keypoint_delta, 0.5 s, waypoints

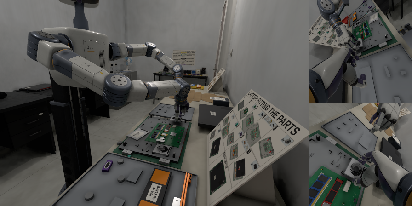R 147 342 813, -2 100 -5, 31 6 95, 59, tips 15 9 124, 24 83 126, 7 83 125, -10 43 56, -22 42 51. L 151 290 997, 0 100 0, 7 0 100, 34, tips 15 -13 109, 15 -80 110, 6 -44 75, -10 -40 66, -21 -39 60. Base. Camera 380, 1 30 95, 100 -3 0

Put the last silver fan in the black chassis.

R500518505507502513498500486t501514499i499493500m500493499r500500500l500500500 L499499499500501496501501505t500499499i500500499m500500500r500500500l501500500 B500500500
